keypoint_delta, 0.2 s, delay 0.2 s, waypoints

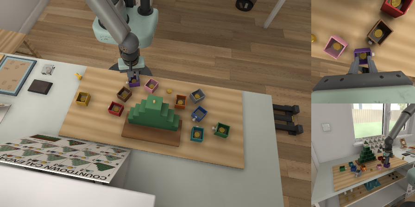R -92 761 530, 0 100 0, -99 0 -15, 25. Base. Camera 819, 2 89 46, 100 -2 0

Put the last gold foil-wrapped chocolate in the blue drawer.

R500490500501500501501500501 B500501500
